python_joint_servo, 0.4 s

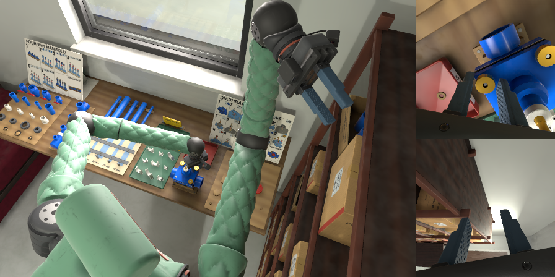R joints 87 -10 -2 105 40 90 73, 423 -305 1091, -63 -76 -13, 4 -20 98, 40. L joints 66 40 -93 109 -115 79 127, 661 107 114, 0 0 -100, -81 58 0, 31. Torso joints 840. Base. Camera 46 -250 1482, 49 23 -84, 44 -90 1
right.servo_j([1.511, -0.169, -0.034, 1.839, 0.696, 1.562, 1.270])
right.gripper.move(0.040)
left.servo_j([1.149, 0.692, -1.628, 1.905, -2.001, 1.373, 2.217])
left.gripper.move(0.031)
torso.move(0.840)
base.move(0.000, 0.000, 0.000)

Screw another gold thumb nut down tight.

right.servo_j([1.510, -0.169, -0.034, 1.841, 0.697, 1.562, 1.271])
left.servo_j([1.108, 0.693, -1.577, 1.903, -2.020, 1.401, 2.572])
left.gripper.move(0.015)
torso.move(0.841)
